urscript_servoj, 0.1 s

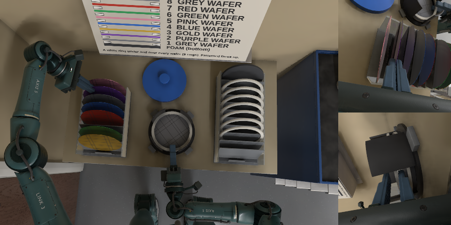R joints 22 16 -92 105 -61 -85 1, 367 22 882, 99 10 -14, -14 -2 -99, 16. L joints 84 36 -96 34 -52 98 -88, 551 313 976, -26 -55 -80, -95 1 31, 0. Torso joints 447. Base. Camera 309 29 1957, 17 1 -98, 6 -100 0
servoj([0.3791, 0.2864, -1.6060, 1.8307, -1.0655, -1.4915, 0.0169]) # right
rq_move(218) # right
servoj([1.4598, 0.6296, -1.6795, 0.5938, -0.9043, 1.7119, -1.5315]) # left
rq_move(255) # left
set_torso([0.447])
set_base([0.000, 0.000, 0.0000])

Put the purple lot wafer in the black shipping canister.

servoj([0.3787, 0.2870, -1.6027, 1.8368, -1.0558, -1.4912, 0.0103]) # right
servoj([1.4614, 0.6258, -1.6791, 0.5866, -0.9048, 1.7145, -1.5340]) # left
set_base([0.000, 0.000, -0.0001])
